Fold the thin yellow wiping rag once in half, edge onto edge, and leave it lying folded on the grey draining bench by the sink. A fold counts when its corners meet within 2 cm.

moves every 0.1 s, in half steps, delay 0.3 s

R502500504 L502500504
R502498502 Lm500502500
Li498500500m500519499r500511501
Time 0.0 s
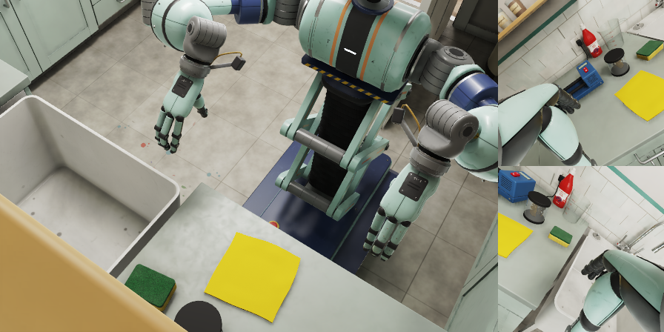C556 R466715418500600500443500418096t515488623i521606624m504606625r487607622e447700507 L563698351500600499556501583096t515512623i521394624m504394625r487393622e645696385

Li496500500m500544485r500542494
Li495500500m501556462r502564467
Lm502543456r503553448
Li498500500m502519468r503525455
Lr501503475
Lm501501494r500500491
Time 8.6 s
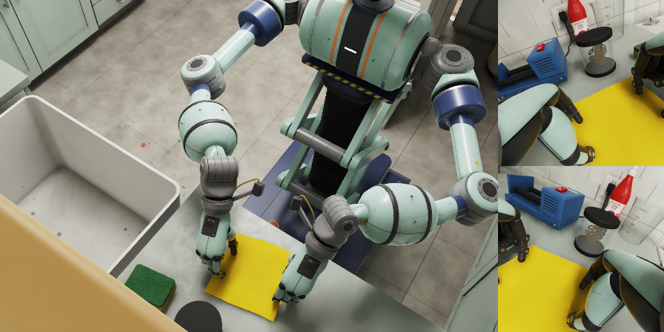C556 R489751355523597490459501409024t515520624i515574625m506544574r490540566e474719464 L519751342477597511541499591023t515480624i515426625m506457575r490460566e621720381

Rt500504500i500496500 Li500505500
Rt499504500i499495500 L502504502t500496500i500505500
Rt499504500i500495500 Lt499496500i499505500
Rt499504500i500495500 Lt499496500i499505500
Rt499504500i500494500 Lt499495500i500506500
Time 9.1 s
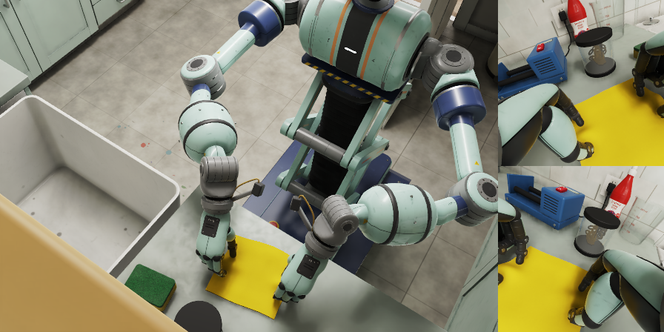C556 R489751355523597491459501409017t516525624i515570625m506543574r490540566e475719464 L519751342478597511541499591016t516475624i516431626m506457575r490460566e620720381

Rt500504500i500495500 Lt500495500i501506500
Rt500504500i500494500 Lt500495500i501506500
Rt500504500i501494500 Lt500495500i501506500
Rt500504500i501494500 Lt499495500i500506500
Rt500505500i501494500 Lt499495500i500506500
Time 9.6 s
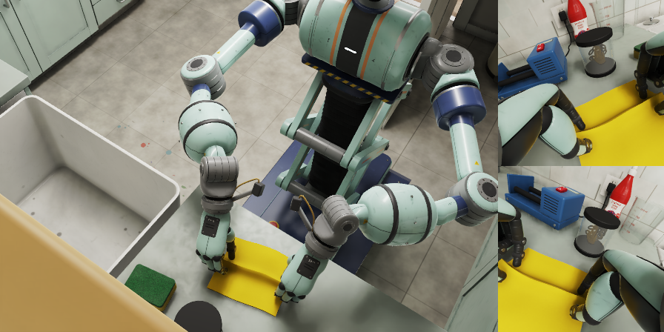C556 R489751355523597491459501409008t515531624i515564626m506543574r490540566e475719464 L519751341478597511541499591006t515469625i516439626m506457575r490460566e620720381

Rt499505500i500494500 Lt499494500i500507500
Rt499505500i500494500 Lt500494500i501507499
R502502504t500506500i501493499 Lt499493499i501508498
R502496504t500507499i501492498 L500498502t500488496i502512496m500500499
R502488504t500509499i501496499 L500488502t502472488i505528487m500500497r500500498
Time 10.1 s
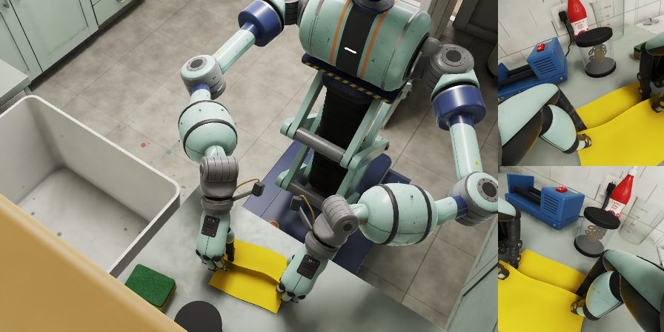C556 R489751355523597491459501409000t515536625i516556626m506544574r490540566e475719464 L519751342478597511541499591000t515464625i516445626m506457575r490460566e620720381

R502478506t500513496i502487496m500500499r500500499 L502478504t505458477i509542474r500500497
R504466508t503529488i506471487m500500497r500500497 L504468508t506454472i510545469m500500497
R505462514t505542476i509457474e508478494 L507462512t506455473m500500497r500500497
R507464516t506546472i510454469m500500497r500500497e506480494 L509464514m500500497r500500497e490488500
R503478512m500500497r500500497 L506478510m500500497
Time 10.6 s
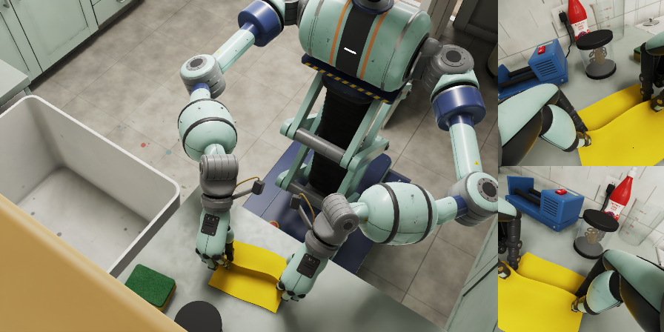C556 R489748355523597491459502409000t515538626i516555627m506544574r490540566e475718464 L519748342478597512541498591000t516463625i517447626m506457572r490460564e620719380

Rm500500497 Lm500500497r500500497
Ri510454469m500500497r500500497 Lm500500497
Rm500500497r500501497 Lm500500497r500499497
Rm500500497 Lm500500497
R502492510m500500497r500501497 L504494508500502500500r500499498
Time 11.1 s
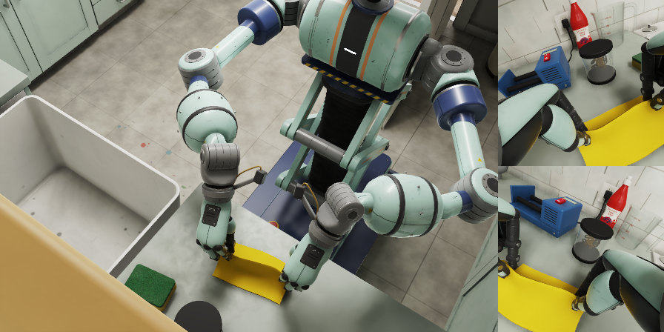C556 R490742357523597491459501409000t515540625i516555626m506544569r490540561e473714465 L520743343478597511541499591000t516462625i516447626m506456567r490460559e621716380

R510468534508502498500m500500497 L511470528508504496500m500499498r500499499
R517442557518506493500r500501498 L518442549516506491500
R520430575522510489500m500501498 L517428563522510489500m500499499r499499499
R520436583523514487500r500501499 L515436565523514487500r499499499
R524458589524518489500r500501499 L515458567523518487500
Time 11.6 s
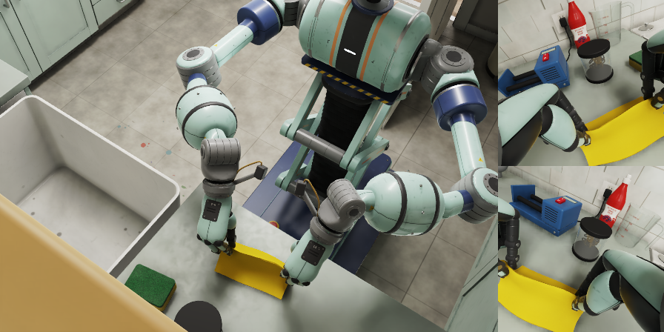C556 R491739361524597494458505409000t515540625i516555626m506544564r490542557e472713466 L521739346480597515542494591000t516462625i516447626m506456564r490459557e621715380

R528484587522518489500e483492517 L519484565520518489500
R523504567520514489500 L514504549520516489500r500499500
R512514539520510489500 L507516526519510487500
R498528508521504487500 L496528502519506487500
R487538487519502487500 L489538484517502487500
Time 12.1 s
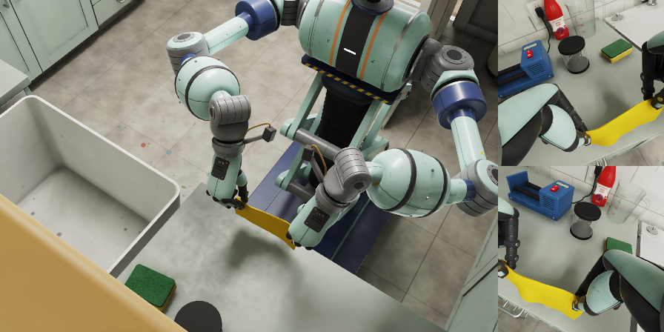C556 R497728382535593507448526419000t515540625i516554626m506545563r490543556e467706472 L525728364493594535552474581000t516462625i517447626m506455563r489457556e619709381

R481536473514500491500 L483536471512500491500
R476528467 L476528463
R474524465 L474524461e446502511
R474526463 L474526461e445504513
R474532463 L474530461e443506515
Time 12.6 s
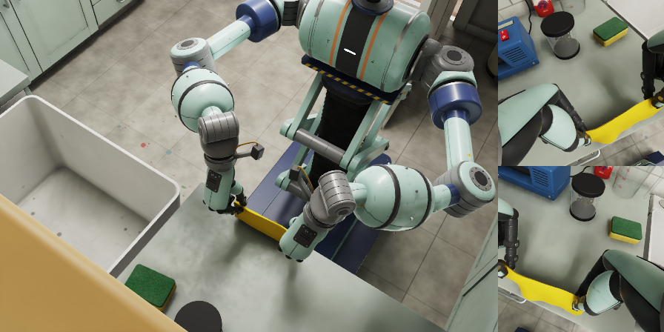C556 R495736380544588520449542425000t515540625i516554626m506545563r490543555e469709469 L523736361503588548551457575000t516462625i517447626m506455563r489457556e611710381

R474536467 L476536463
R479538471 L479538469
R481532477 L483534475
R487524485 L487526481
R492518490 L491518486
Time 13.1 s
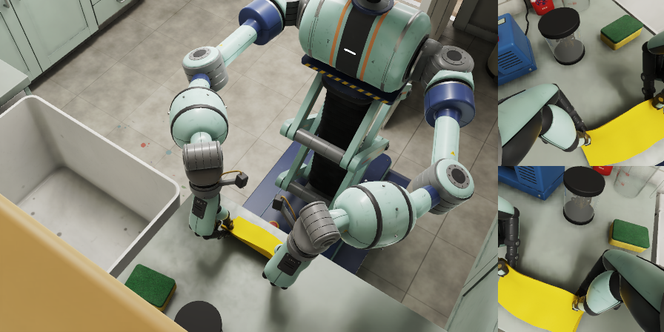C556 R488744370544587520449543425000t515540625i516554626m506545563r490543555e477710463 L515744351503588548551457574000t516462625i517447626m506455563r489457556e601711383

R496508498 L496508494
hold
hold
hold
R503498512t506543474i510455470e523488485 L506496504i510544470
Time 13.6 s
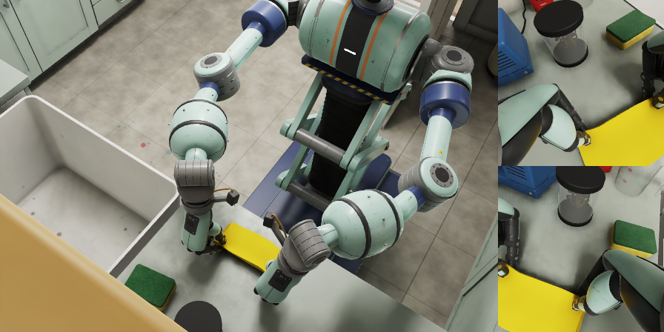C556 R485750365544588520449543425000t515540625i516555626m506545563r490543555e484710458 L512750346503588548551458575000t516462625i516447626m506455563r489457556e595713385

R503496512t504529485i506469483m500500502r500499502 L506494504t503471485i506530483m500500502r500501502
R500492510t501496498i501498497m500499507r500497506 Lt500502498i501501497m500501507r501503506
R501494512t500473500i499526500m500500508r500499507 L506494504t499525500i499472500m500500508r500502506
R499496514t500469500i499529499m500499508r500500507 L510496502t499529500i499469499m500501509r501502507
R495496516t499471500i498530499m500500505r500499506 L512496499t498528499i498469499r500501505
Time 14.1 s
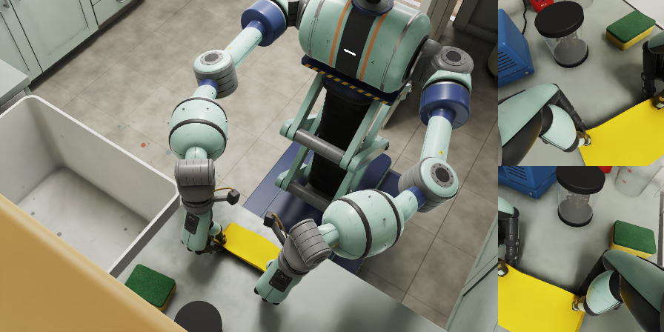C556 R485749365544588520449542425000t515539625i516555626m506545564r490543556e483709458 L512749346503588547551458575000t516463625i516447626m506455564r489457557e595713385

R491494518t500489499i499511499 L516494497t500511499i499489499
R483494525t500499499i499506499r500499502 L526494493500500502500t500502500i499494500
R477486531496500502500m500500501 L535486488496500504500
R474474539490500504500t500502500 L545474488494500508500t500498500i500501500
R472456547480500497500i500499501 L556454489497500518500i500502500e554498489
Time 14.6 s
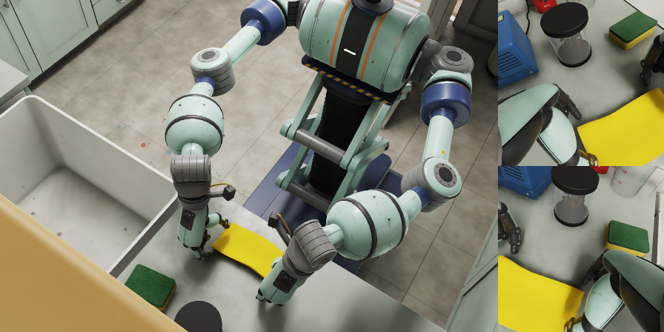C556 R482748367543588520449542425041t515508624i515584625m506544574r490540566e481708460 L515748345503588547551458575040t515492624i515416625m506457574r490460566e596712385

R469444556471502487500i500498501 L564442491501498530500t500499500
R465442560469502481500 L568442489504498536500
R463454558469502479500 L565454487506496538500i500501500
R464466548469502477500 L557466485508496538500
R472478537471504479500 L547476488510496536500
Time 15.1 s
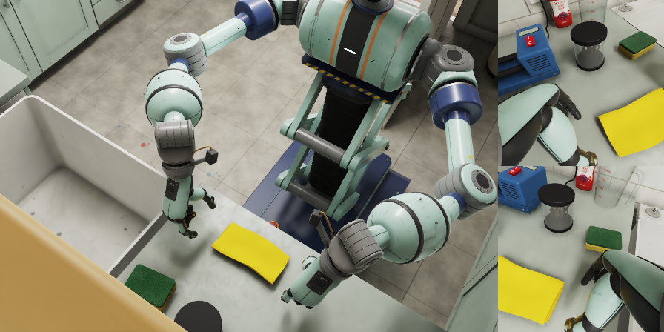C556 R474738377546589505449531420038t515511624i515584625m506544574r490540566e464710474 L527738340488588545557468576038t515489624i515416625m506457574r490460566e613713381

R485488523481502487500 L528488495505498522500
hold
hold
R502498502 L500500502502500500500
hold
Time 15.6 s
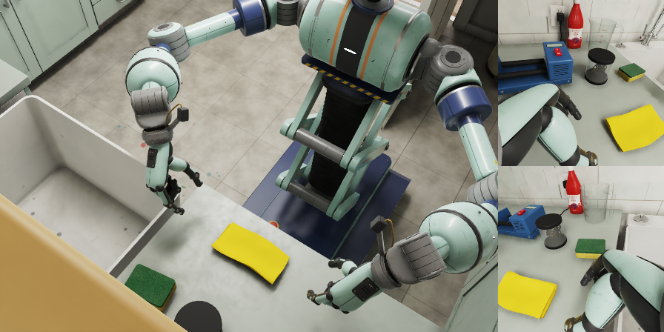C556 R467732386559580484451519415038t515511624i515583626m506544574r490540566e451718494 L538732337464580549562481576038t515489624i515417625m506457574r490460566e632719381

hold
hold
L502498504
hold
hold
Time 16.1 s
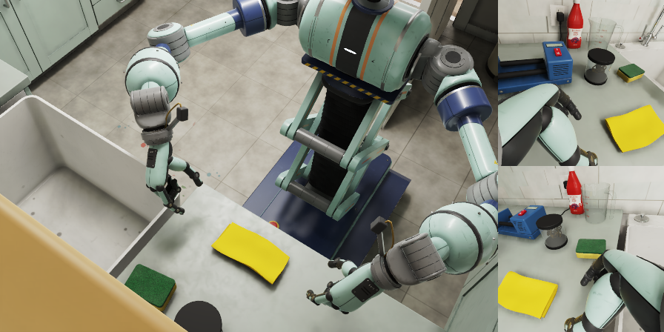C556 R467732386559579485451520415038t515511624i515583626m506544574r490540566e451718494 L537732337465579550562480576038t515489624i515417625m506457574r490460566e632719381

hold
hold
hold
hold
hold
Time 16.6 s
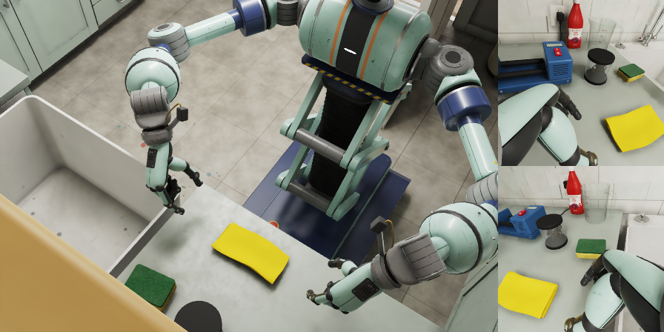C556 R467732386559579485451520415038t515511624i515583626m506544574r490540566e451718494 L537732337465579550562480576038t515489624i515417625m506457574r490460566e632719381

done
